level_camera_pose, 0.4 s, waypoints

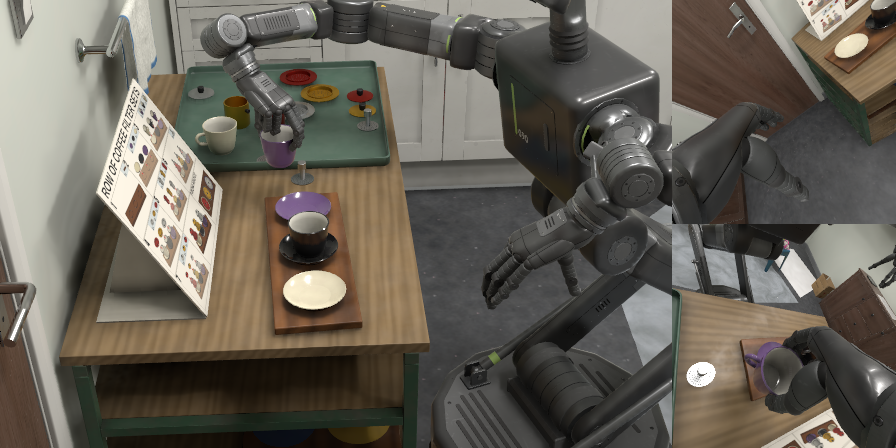R -136 946 1725, 0 100 1, 82 0 -57, 64, tips 15 8 124, 24 87 125, 6 87 125, -10 43 56, -22 42 51. L 253 857 1109, 0 100 0, 100 0 1, 96, tips 15 12 123, 21 -106 124, 4 -106 125, -13 -107 122, -28 -104 102. Base. Camera 1099, -1 56 83, 100 2 0
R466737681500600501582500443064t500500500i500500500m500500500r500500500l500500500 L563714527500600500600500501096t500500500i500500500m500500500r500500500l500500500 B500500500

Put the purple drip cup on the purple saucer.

R475743669500600501599500484050t502517499i498491500m500492499l501499500
